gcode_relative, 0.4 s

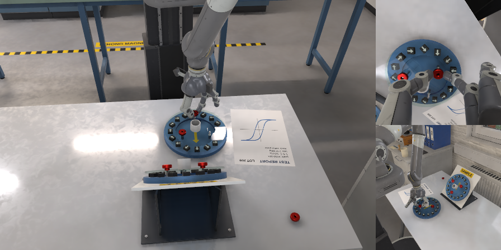R 286 35 810, -1 -1 -100, -59 80 0, 21, tips 0 -24 176, 30 106 172, 0 21 178, -30 94 177. Base. Camera 1176 -184 1600, -71 15 -69, 20 98 1

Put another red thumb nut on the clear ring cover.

G91 G1 X-0.4 Y-0.8 Z-3.7 A0.2 B-0.4 C0.1 S6.5
